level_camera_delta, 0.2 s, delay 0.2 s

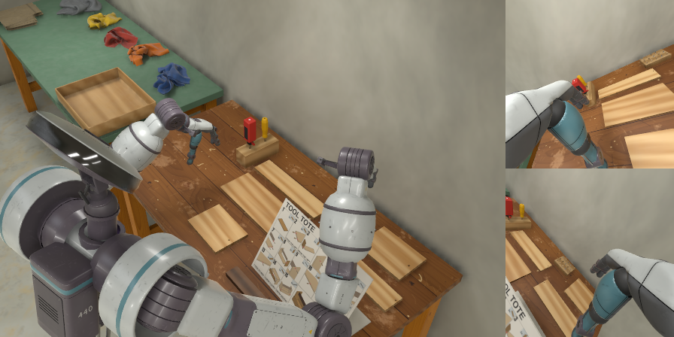R 303 1091 1118, 0 100 0, 54 0 84, 119, tips 21 -14 152, 30 130 154, 6 130 155. L -202 1199 1473, 0 100 0, -61 0 -79, 119, tips 21 13 152, 30 -130 154, 6 -130 154. Base. Camera 1500, -1 66 75, 100 1 0

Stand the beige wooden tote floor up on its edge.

R500500500500500500500t500500500i500500500 L500500500500500500500 B485567474
